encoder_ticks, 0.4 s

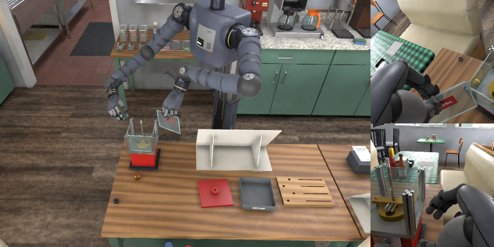R joints 29 31 -33 62 109 -56 -46, 561 -157 999, -18 64 -74, 79 54 28, 41, tips 15 19 124, 24 75 125, 6 75 125, -10 40 66, -21 39 60. L joints 84 45 -101 126 39 -83 109, 487 138 1150, 4 -13 -99, -95 -32 0, 0, tips 15 -41 124, 24 -54 125, 7 -54 125, -10 -43 56, -22 -41 51. Torso joints 928. Base. Camera 1126 972 2000, -51 -56 -65, -75 66 1
2376,2405,1672,2758,3288,1408,1527,41,15,19,124,24,75,125,6,75,125,-10,40,66,-21,39,60,2999,2555,903,3478,2496,1099,3293,0,15,-41,124,24,-54,125,7,-54,125,-10,-43,56,-22,-41,51,928,0,0,2048

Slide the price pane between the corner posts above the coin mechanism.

2376,2405,1672,2760,3288,1409,1528,41,15,18,124,24,75,125,6,75,125,-10,40,66,-21,39,60,2970,2384,928,3451,2513,928,3488,0,18,-61,116,21,-44,121,5,-43,120,-10,-43,55,-21,-41,51,927,0,0,2048
